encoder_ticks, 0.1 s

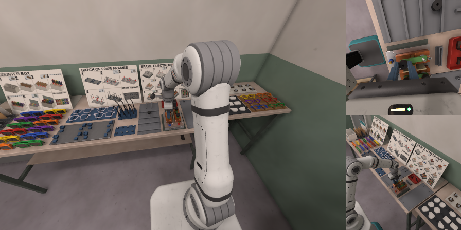R joints -9 20 109 0 52 105, 537 73 91, 0 0 -100, 99 -11 0, 23. Torso joints 405. Base. Camera 4 136 616, 70 -12 -70, -17 -99 0
1949,2271,3287,2050,2634,3244,23,405,0,0,2048

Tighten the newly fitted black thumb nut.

1949,2270,3287,2050,2635,3466,13,405,0,0,2048
